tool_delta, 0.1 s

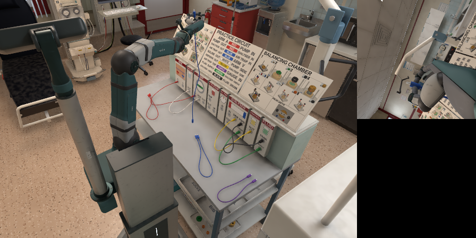R 83 355 1282, -11 -38 92, 99 5 14, 2, tips 18 33 107, 22 55 108, 6 45 62. Base. Camera 1978, 0 64 77, 100 0 0

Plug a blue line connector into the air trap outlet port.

R498498503500500500498t502507496i499490493m500500501 B522500499
